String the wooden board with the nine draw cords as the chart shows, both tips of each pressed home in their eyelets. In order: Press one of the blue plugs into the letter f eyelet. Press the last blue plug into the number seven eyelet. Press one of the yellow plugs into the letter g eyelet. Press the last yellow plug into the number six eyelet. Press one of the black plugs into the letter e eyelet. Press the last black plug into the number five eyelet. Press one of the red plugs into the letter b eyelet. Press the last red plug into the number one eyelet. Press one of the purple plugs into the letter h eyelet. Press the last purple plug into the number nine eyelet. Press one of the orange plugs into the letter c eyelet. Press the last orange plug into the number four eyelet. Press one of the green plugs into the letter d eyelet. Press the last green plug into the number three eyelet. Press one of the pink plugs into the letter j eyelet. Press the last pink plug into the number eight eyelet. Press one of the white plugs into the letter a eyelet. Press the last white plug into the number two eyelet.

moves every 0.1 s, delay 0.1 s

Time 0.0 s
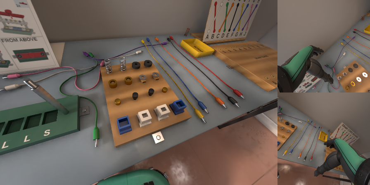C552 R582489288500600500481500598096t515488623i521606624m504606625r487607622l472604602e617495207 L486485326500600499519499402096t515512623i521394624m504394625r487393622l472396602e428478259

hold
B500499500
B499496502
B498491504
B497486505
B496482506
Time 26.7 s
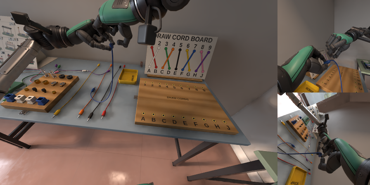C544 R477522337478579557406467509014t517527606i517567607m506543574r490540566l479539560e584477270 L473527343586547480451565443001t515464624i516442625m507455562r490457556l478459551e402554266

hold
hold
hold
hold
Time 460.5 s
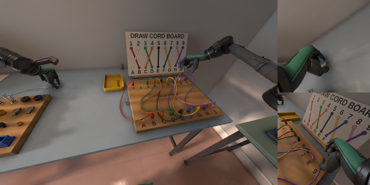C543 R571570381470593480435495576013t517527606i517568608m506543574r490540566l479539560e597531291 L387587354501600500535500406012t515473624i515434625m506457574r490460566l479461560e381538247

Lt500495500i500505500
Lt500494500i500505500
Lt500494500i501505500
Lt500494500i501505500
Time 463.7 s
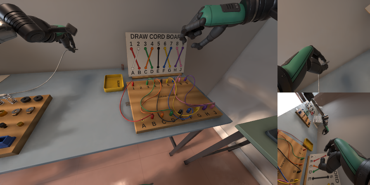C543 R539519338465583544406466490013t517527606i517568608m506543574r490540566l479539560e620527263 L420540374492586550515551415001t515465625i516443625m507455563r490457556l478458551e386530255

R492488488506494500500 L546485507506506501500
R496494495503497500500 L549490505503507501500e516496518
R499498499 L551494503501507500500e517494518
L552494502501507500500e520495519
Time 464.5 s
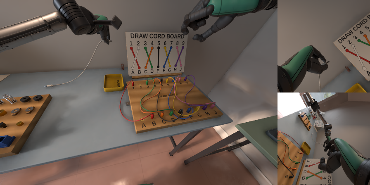C543 R536514334462579548407467481013t517527606i517568608m506543574r490540566l479539560e620526263 L464531378502582557497557418001t515465625i516443625m507455563r490457556l478458551e402526270

L542499495499509500500e518497511
L528502486497511501500
L514506475495514502500
L500510465494516503500
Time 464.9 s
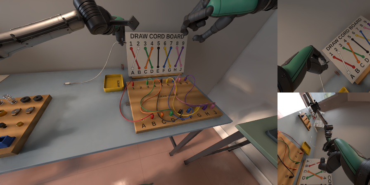C543 R536514334462579548407467481013t517527606i517568608m506543574r490540566l479539560e620526262 L480532374509584554484555418001t515465625i516443625m507455563r490457556l478458551e409525274

L490514458492518504500
L485516455491519505500
L485516454491520505500e468501472
L485516454490520504500e472501472
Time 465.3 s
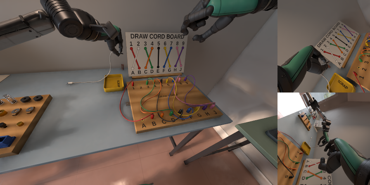C543 R536514334462579548407467481013t517527606i517568608m506543574r490540566l479539560e620526263 L477538355516590541459544420001t515465625i516443625m507455563r490457556l478458551e397527266

L485516455490520504500
L483517457491520505500
L480519461492520506500
L476521469494522506500
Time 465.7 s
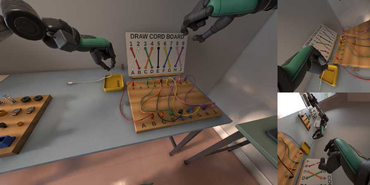C543 R536514334462579548407467481013t517527606i517568608m506543574r490540566l479539560e620526263 L470546336519595524435531431001t515465625i516443625m507455563r490457556l478458551e386529254

L472523477495523506500
L467525483496524506500
L465527487497525507500
L464527489498525507500
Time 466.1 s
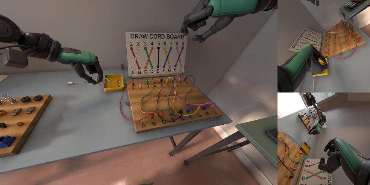C543 R536514334462579548407467481013t517527606i517568608m506543574r490540566l479539560e620526263 L458556326516598512413520456001t515465625i516443625m507455563r490457556l478458551e381534246

L464527489498525507500e499506497
L464527488498525507500e500504499
L464527488498525507500
L464528488498525507500
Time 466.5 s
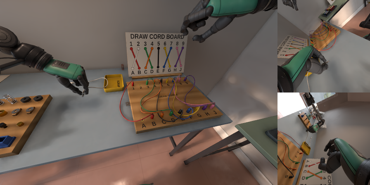C543 R536514334462579548407467481013t517527606i517568608m506543574r490540566l479539560e620526263 L442568320510599506401511491001t515465625i516443625m507455563r490457556l478458551e380538245

L464527489498524507500
L469526490498521506500
L475524491498518505500
L482521494499512504500
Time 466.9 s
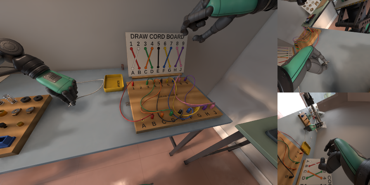C543 R536514334462579548407467481013t517527606i517568608m506543574r490540566l479539560e620526263 L428579316503600501403503524001t515465625i516443625m507455563r490457556l478458551e381541246

L490518497499507502500
L496512498
L499507499
L500503500500500501500
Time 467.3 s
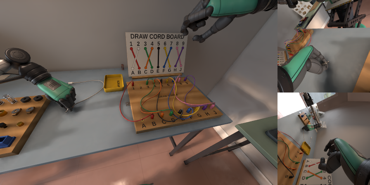C543 R536514334462579548407467481013t517527606i517568608m506543574r490540566l479539560e620526262 L424586314501600500405501533001t515465625i516443625m507455563r490457556l478458551e382543246

hold
hold
hold
R494500498 Lt501494498i501506498
R486499496 Lt499500500i500501500
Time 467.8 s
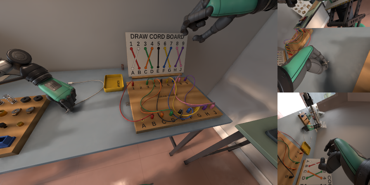C543 R536514334462579548407467481013t517527606i517568608m506543574r490540566l479539560e620526263 L424586314500600500405500533001t515465625i516443625m507455563r490457556l478458551e382543247

R475499494 Lt500501500i500499500
R466499493e495494513 Lt500501500i500498500
R458500491e492492516 Lt501502500i500498500
R454499489e488492519 Lt500502500i499497500e499496499
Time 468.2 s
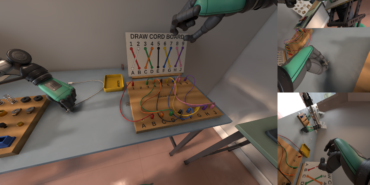C543 R526514332462579548407468481013t517527606i517568608m506543574r490540566l479539560e618524266 L424586314500600500405500533004t515467625i516441626m507455563r490457556l478458551e382543247

R452500489e485491523 L500496500t500505500i499494500m500500502r500500503l500502503
R451499488e482489523 L499490500m500501507r500501504
R451500488e480489524 L499485500500499500500m500500505r500502507l501502506
R452499489e478488524 L498479502500497500500m500500502l501500504
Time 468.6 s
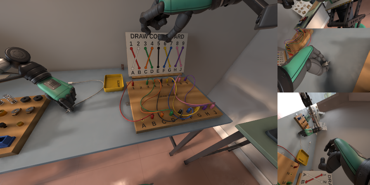C543 R505514327462580548407468481013t517527606i517568608m506543574r490540566l479539560e611520276 L424584314500600500405500533011t515472625i515436626m507456566r490458558l478460553e382541247

R456500490e477487519 L496479505500491500500m500500502r500500503l501500502
R462499491 L494481510500486500500m500499503r500500502l500500502
R473499493 L491485515500480500500m500499503r500500502
R483500496 L488487520500475500500m500500502l500500502
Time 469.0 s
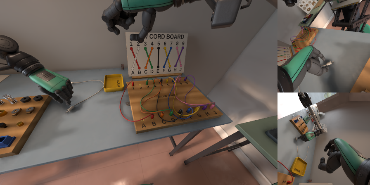C543 R486514322462580548407468481013t517527606i517568608m506543574r490540566l479539560e601514285 L423576317500600500402500521012t515473625i515434626m507456570r490459564l479460557e381539246

R492500498501500501500 L487490521500472500500m499500502r500500501
L488491521501472500500
L488490521501472500500m500500502l501501501
L487490521500472500500m500501501e497493495
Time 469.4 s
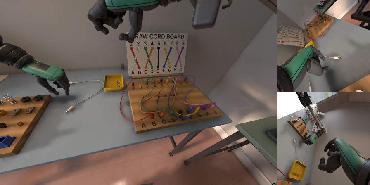C543 R481514321462579548408467481013t517527606i517568608m506543574r490540566l479539560e598513287 L417572326500600500402500481012t515473625i515434626m506455573r490459565l478460559e380537244

L487491521501472499500m500501501e497492495
L487492522501472500500
L487493522501472500500
L487496521500472500500
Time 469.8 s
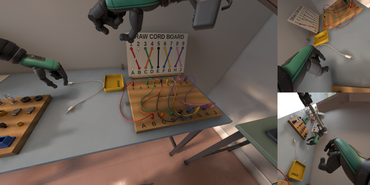C543 R482514321462579548408467480013t517527606i517568608m506543574r490540566l479539560e598513287 L411568336500600500419500442012t515473625i515434626m506456574r490459566l479461560e379535243

L487498521500471500500
L488499522501471500500
L488499521501472501500
L488499521501472501500
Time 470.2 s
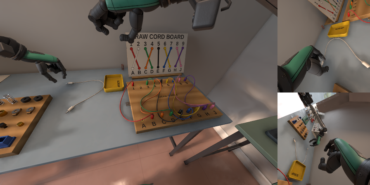C543 R482514321462579548408467480013t517527606i517568608m506543574r490540566l479539560e598513287 L406567345501600499451500413012t515473625i515434626m506456574r490459566l479461560e380534244

L488500522500472500500e505493510
L488501522500472500500
L488502521500473501500
L489502519501475501500
